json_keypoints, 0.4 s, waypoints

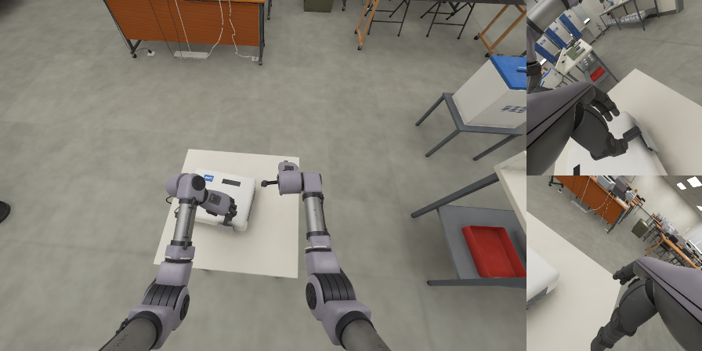R 623 -37 184, 0 -1 -100, 100 0 0, 96, tips 15 -12 123, 26 105 124, 5 106 125, -16 106 122, -40 102 103. L 450 185 180, 0 0 -100, 12 99 0, 40, tips 15 -19 124, 23 -75 125, 5 -74 125, -13 -75 122, -34 -75 109. Camera 224 6 975, 46 4 -89, 9 -100 0
{"right": {"points": [622.8, -36.3, 303.7, 565.0, -37.1, 183.6, 681.0, -37.6, 183.8], "thumb": [15.0, -12.0, 123.1], "index": [25.9, 105.4, 124.4], "middle": [5.0, 106.3, 125.3], "ring": [-16.1, 106.2, 121.7], "little": [-39.7, 102.0, 103.2]}, "left": {"points": [450.3, 185.1, 300.1, 453.5, 215.0, 180.1, 446.4, 155.1, 180.1], "thumb": [14.8, -19.1, 124.4], "index": [23.0, -74.6, 125.3], "middle": [5.0, -74.3, 125.4], "ring": [-13.2, -74.6, 121.8], "little": [-33.9, -74.8, 109.2]}}

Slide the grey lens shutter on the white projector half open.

{"right": {"points": [622.9, -36.4, 303.7, 565.1, -37.2, 183.6, 681.1, -37.7, 183.9]}, "left": {"points": [449.0, 184.4, 260.2, 451.3, 210.1, 140.2, 445.7, 158.4, 140.3], "thumb": [15.2, -25.8, 123.5], "index": [23.0, -71.0, 124.8], "middle": [5.0, -71.8, 124.9], "ring": [-13.0, -68.4, 121.8], "little": [-32.5, -69.3, 109.2]}}
